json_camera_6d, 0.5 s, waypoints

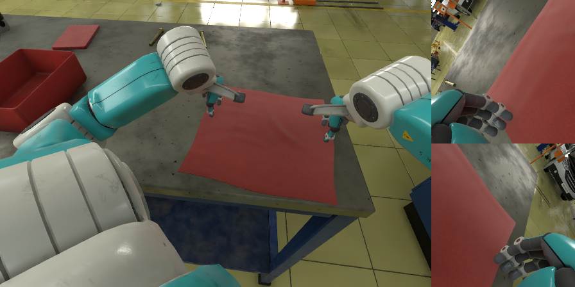R 200 -24 392, 0 63 78, 29 -75 60, 29, tips 10 12 82, 14 50 83, 3 50 82, -8 51 80, -19 52 72. L -3 -72 432, 0 63 78, -30 75 -60, 25, tips 10 -15 82, 14 -50 82, 3 -49 82, -8 -51 80, -19 -52 72. Camera 1207, 0 -63 -78
{"right": {"position": [0.200, -0.024, 0.392], "rotation": [-0.958, -0.223, 0.180, 0.286, -0.746, 0.602], "gripper": 0.029, "thumb": [0.010, 0.012, 0.082], "index": [0.014, 0.050, 0.083], "middle": [0.003, 0.050, 0.082], "ring": [-0.008, 0.051, 0.080], "little": [-0.019, 0.052, 0.072]}, "left": {"position": [-0.003, -0.072, 0.432], "rotation": [0.954, 0.231, -0.191, -0.300, 0.745, -0.596], "gripper": 0.025, "thumb": [0.010, -0.015, 0.082], "index": [0.014, -0.050, 0.082], "middle": [0.003, -0.049, 0.082], "ring": [-0.008, -0.051, 0.080], "little": [-0.019, -0.052, 0.072]}}

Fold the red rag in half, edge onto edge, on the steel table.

{"right": {"position": [0.200, -0.023, 0.395], "rotation": [-0.958, -0.224, 0.181, 0.288, -0.746, 0.600], "gripper": 0.029, "thumb": [0.010, 0.012, 0.082], "index": [0.014, 0.050, 0.083], "middle": [0.003, 0.050, 0.082], "ring": [-0.008, 0.051, 0.080], "little": [-0.019, 0.051, 0.072]}, "left": {"position": [-0.007, -0.071, 0.435], "rotation": [0.955, 0.230, -0.185, -0.295, 0.746, -0.597], "gripper": 0.028, "thumb": [0.010, -0.012, 0.082], "index": [0.014, -0.051, 0.082], "middle": [0.003, -0.050, 0.082], "ring": [-0.008, -0.052, 0.080], "little": [-0.019, -0.052, 0.072]}}
